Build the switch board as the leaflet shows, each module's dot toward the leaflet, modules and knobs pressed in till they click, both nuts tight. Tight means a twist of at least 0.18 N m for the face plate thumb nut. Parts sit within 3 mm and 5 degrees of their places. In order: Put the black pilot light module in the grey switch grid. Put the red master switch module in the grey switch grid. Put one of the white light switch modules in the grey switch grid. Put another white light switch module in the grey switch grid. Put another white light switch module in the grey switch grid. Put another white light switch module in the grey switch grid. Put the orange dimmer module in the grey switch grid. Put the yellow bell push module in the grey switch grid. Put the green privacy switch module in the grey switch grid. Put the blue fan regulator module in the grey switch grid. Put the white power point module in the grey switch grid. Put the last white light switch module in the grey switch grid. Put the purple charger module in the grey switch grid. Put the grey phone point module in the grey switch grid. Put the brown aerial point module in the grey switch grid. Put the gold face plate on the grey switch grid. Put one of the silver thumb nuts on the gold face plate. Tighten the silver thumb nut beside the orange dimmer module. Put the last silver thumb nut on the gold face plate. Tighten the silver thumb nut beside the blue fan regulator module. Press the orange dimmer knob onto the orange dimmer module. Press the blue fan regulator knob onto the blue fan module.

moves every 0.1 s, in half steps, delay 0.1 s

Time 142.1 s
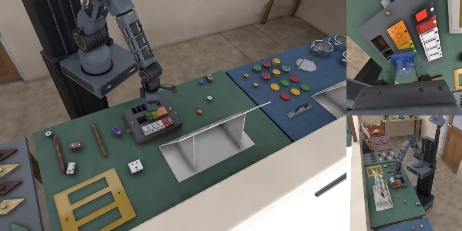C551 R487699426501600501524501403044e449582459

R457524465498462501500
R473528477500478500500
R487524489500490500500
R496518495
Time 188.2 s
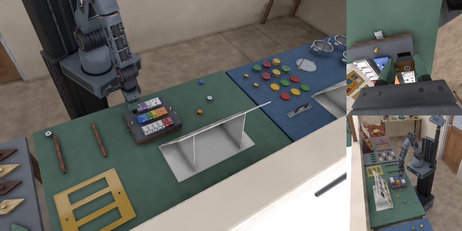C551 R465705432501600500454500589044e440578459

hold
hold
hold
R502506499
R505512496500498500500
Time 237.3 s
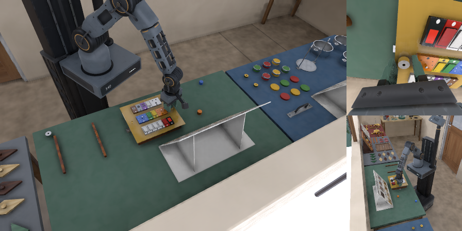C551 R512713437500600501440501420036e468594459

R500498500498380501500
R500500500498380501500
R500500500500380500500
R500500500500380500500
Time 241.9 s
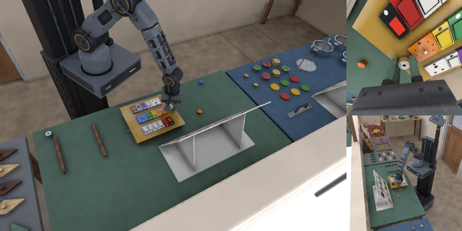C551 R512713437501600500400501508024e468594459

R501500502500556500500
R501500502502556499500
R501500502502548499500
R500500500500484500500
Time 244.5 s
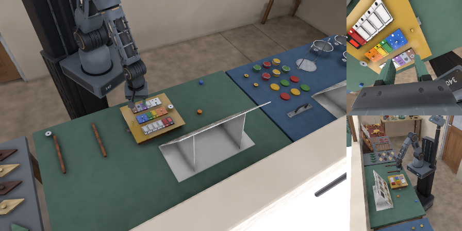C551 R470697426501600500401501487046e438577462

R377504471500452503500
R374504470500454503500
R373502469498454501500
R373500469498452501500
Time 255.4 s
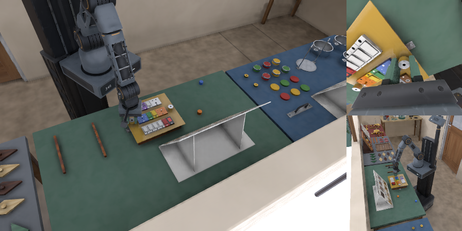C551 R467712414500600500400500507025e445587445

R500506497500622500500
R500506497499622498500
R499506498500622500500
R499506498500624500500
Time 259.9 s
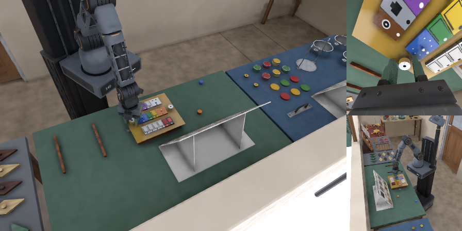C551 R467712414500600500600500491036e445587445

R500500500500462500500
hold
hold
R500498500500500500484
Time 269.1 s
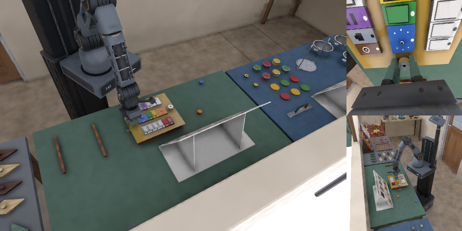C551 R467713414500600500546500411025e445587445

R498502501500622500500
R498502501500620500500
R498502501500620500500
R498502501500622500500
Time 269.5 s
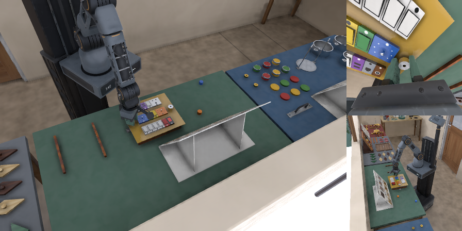C551 R467713413500600500459500409025e446587445

R498502501500622500500
R498502501500622500500
R498502501500622500500
R498502501500622500500
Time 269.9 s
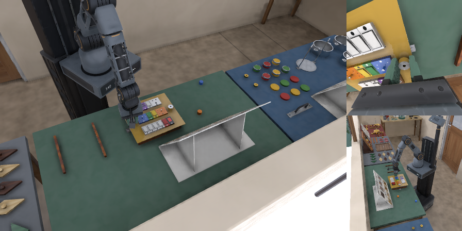C551 R467713413500600500403500475025e445587445

R498502501500620500500
R498502501500620500500
R500502500500622500500
R501502502500622500500
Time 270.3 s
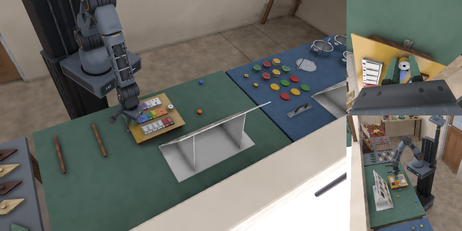C551 R467713413500600500420500560025e445587445

R501502502500622500500
R501502502500622500500
R501502502500620500500
R501502502500608500500
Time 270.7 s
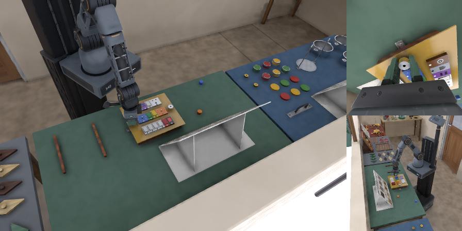C551 R467713413500600500497500600025e445587445

R501502502500584500500
R501502502500554500500
R501502502500524500500
hold
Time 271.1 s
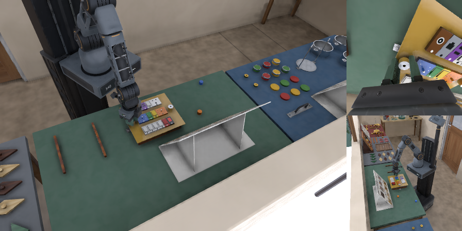C551 R467713414500600500549500587025e445587445

hold
R500500500500500500500
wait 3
R500500500500496500514
R501500502500494500511
R501500502500492500500
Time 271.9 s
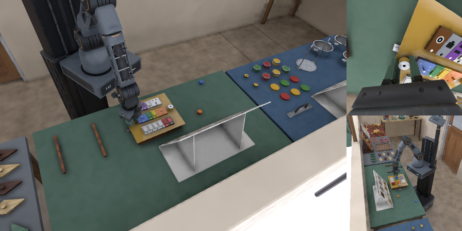C551 R467713414500600500549500587025e445587445

R501500502500488500500
R501500502500470500500
R500500500500448500500
R500500500500418500500
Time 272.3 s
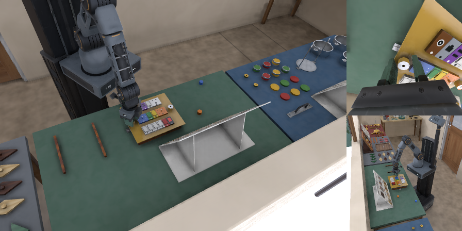C551 R467713414500600500538500593036e446587445

R500498500500394500500
R500498500500382500500
R499500498500380500500
R499500498500380500500
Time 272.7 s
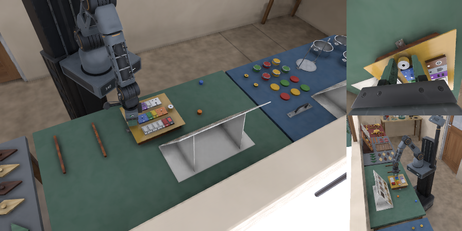C551 R467713414500600500468500595036e446587445

R499500498500380500500
R500500500500380500500
R501500502500380500500
R501500502501380502500
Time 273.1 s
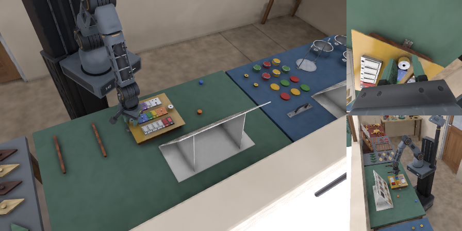C551 R467713414500600500406500535036e445587445

R500498500501380502500
R499498498500380500500
R499500498500380500500
R500500500500380500500
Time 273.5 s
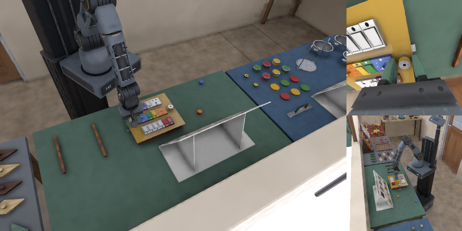C551 R467712414500600500414500449036e445587445

R500500500500380500500
R500500500500380500500
R500500500500380500500
R500500500501380502500
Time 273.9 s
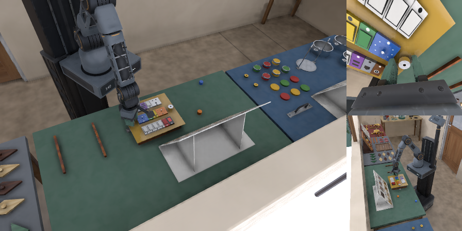C551 R467712414500600500485500401036e445587445

R500500500500380500500
R500500500500380500500
R500500500500380500500
R500500500500380500500
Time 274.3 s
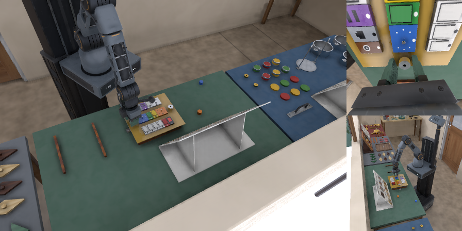C551 R467713414500600500567500426036e445587445

R500500500500384500500
R500500500500404500500
R500500500500432500500
R500500500500464500500
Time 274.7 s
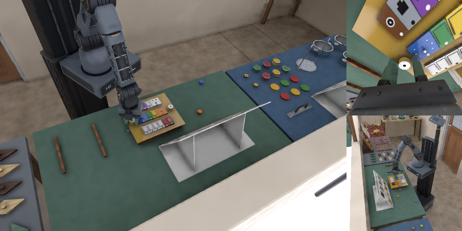C551 R467713414500600500600500499036e445587445

R500500500500488500500
hold
hold
R500500500500500500484
hold
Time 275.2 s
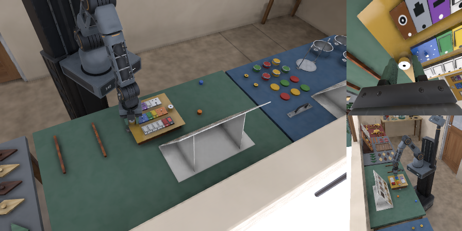C551 R467713414500600500599500515036e445587445

hold
hold
hold
hold
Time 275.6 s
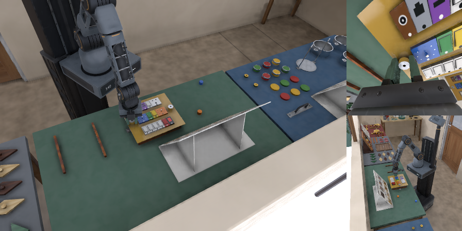C551 R467713414500600500599500515024e445587445

R500500500500514500494
R500500500500538500500
R500500500500568500500
R500500500500596500500
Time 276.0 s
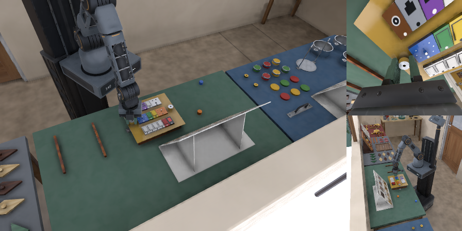C551 R467713414500600500600500496023e445587445

R500500500500614500500
R500500500500620500500
R500500500500622500500
R500500500500622500500
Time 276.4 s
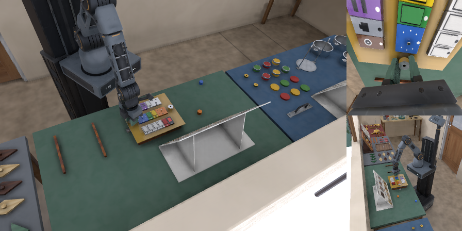C551 R467713414500600500564500423023e445587445

R498500501500620500500
R498500501500620500500
R498500501500622500500
R500500503500622500500
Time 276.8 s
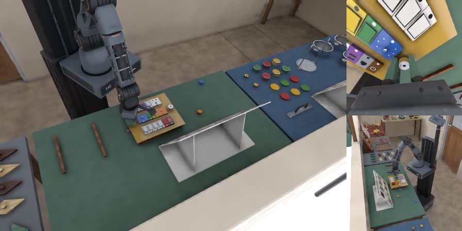C551 R467713413500600500481500402023e445587445

R500500503500622500500
R500500503500622500500
R500500503500620500500
R498500504500620500500
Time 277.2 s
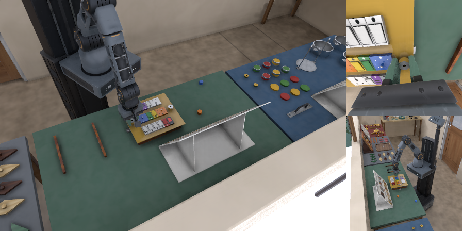C551 R467713413500600500411500454023e445587445

R501500504500622500500
R501500504500622500500
R501500504500620500500
R501500504500620500500
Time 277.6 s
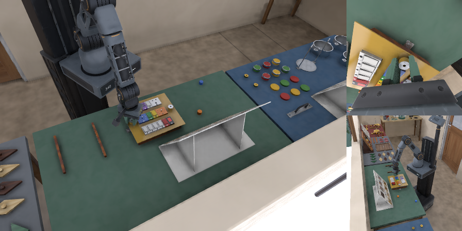C551 R467713413500600500409500541023e445587445

R501500504500622500500
R502500503500622500500
R502500503500620500500
R502500503500620500500
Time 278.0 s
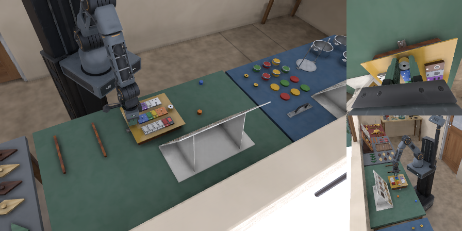C551 R467713413500600500475500597023e445587445

R502500503500608500500
R502500503500584500500
R504500502500554500500
R503500500500524500500
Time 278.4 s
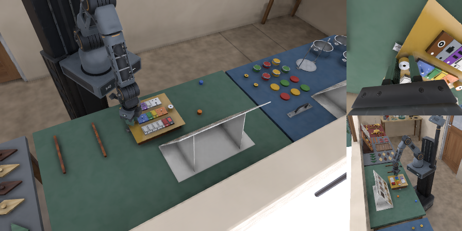C551 R467713414500600500544500590023e446587445

hold
hold
R500500500500500500500
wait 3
R503500500500496500515
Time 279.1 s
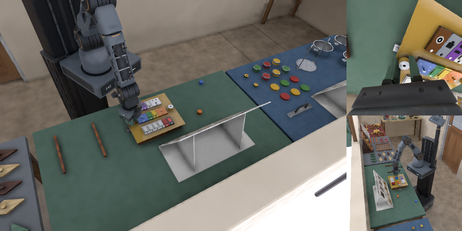C551 R467713414499600500550500587023e446587445

R503500500500494500513
R503500500500492500500
R501500502500488500500
R498500501500470500500
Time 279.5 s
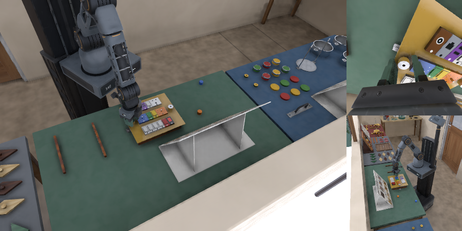C551 R467713414499600500546501589038e446587445

R500498500500446500500
R500498500500418500500
R500500500500394500500
R500500500500382500500
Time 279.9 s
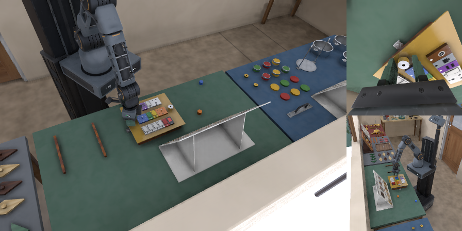C551 R467713414500600499500501600036e446587445

R500498500500380500500
R500498500500380500500
R500500500501380502500
R499502498501380502500
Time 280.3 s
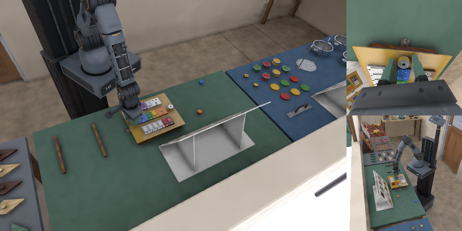C551 R467712414500600499422501563036e445587445

R500500497500380500500
R500498497502380499500
R500498500501380502500
R500500500500380500500
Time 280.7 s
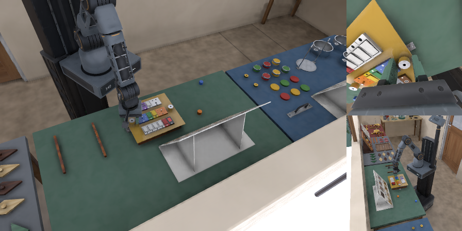C551 R467712413500600500402500480036e445587445

R500500500500380500500
R500500500500380500500
R500500500500380500500
R500500500500380500500
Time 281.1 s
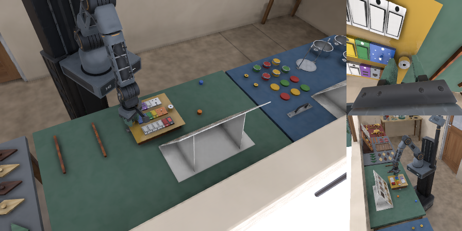C551 R467712413500600500454500411036e445587445

R500500500500380500500
R500500500500380500500
R500500500500380500500
R500500500498380501500
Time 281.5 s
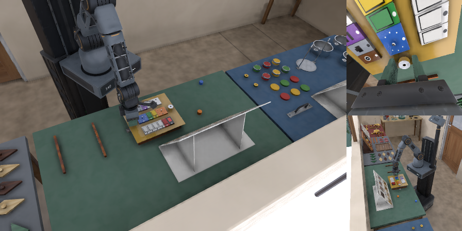C551 R467712414500600500540500408036e445587445

R500500500498380501500
R501500502501380502500
R500500500501384502500
R500500500500406500500
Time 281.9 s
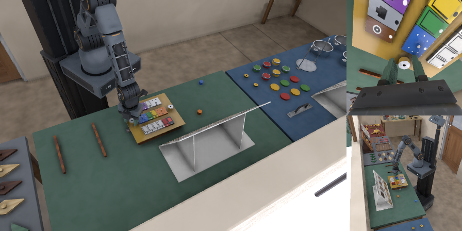C551 R467712414499600500596501473036e445587445

R500500500500432500500
R500500500500462500500
hold
hold
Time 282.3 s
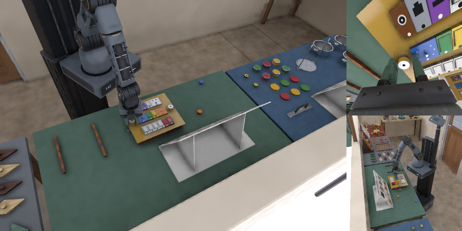C551 R467713414499600500599501515036e446587445

hold
R500500500500500500482
hold
hold
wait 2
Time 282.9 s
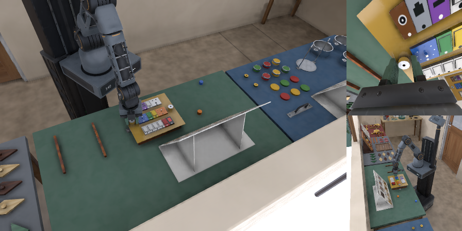C551 R467713414499600500599501515027e446587445

hold
R502500499500514500492
R502500499500536500500
R500500500500566500500
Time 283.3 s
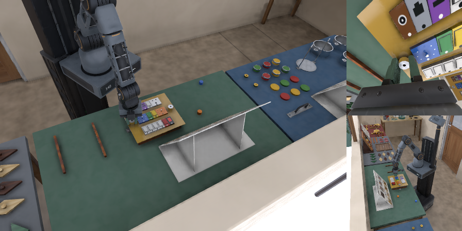C551 R467713414499600500599501512023e446587445

R500500500499594498500
R500500500499612498500
R500500500500616500500
R500500500500618500500
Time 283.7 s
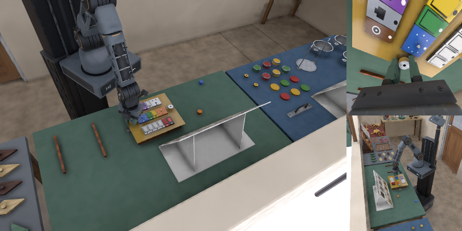C551 R467713414499600500587500451023e446587445

R500500500500618500500
R500500500499618498500
R498500501499618498500
R498500501500618500500
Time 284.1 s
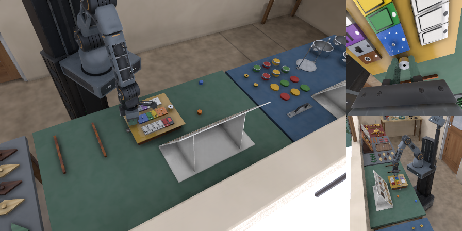C551 R467713414499600500519500402023e446587445

R498500501500616500500
R498500501500616500500
R497500502500618500500
R497500502500618500500
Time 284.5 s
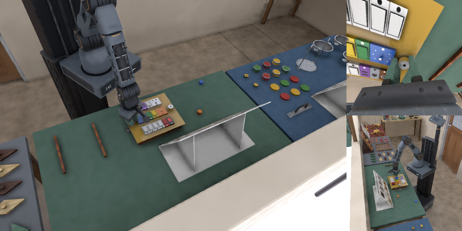C551 R467713413500600500437500422023e445587445

R498500504500618500500
R498500504500610500500
R498498504500596500500
R500498503500580500500
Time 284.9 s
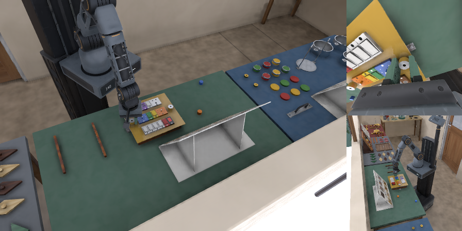C551 R467713413500600500400500496023e445587445

R500498503500564500500
R500498503500556500500
R500500503500556500500
R500500503500556500500
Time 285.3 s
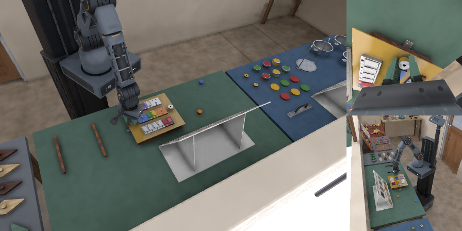C551 R467713413500600500411500546023e445587445

R501500502500554500500
R501500502500546500500
R501500502500534500500
R500500500500488500500
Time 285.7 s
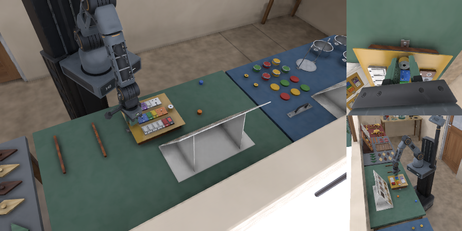C551 R467713413500600500434500575023e446587445

hold
hold
hold
hold
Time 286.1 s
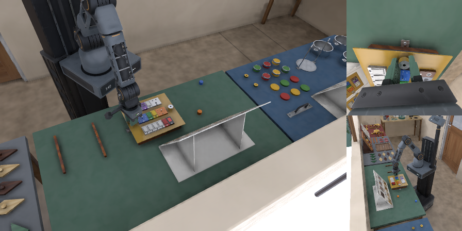C551 R467713413500600500431500572023e446587445

R500500500500498500523
R500498500500500500500
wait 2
R500498500
R500496500
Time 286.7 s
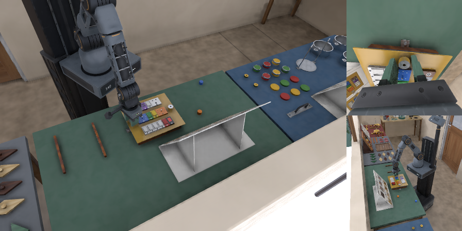C551 R467712413500600500431500572037e445587445

R503486500
R507476502
R526470508
R548470515
